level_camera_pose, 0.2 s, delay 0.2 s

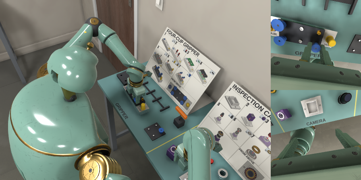R 185 833 372, -1 100 -1, 50 0 -87, 110. L 4 958 824, 0 100 0, 44 0 -90, 24. Base. Camera 1828, 0 73 68, 100 0 0
R546708343499600499550500413110 L501740456500600500544500410024 B500500500

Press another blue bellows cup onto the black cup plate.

L501740456500600500544500410034
